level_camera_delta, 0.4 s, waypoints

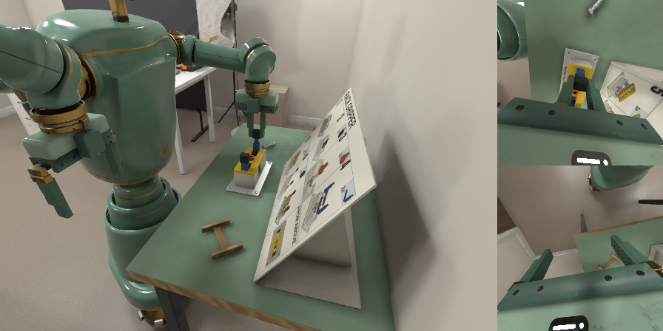R -279 281 361, 0 100 0, 29 0 96, 110. L 22 332 687, 0 100 0, 95 0 -30, 23. Base. Camera 1254, 0 55 84, 100 1 0

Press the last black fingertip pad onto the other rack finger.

R500500500 L500503498500500500477 B500500500
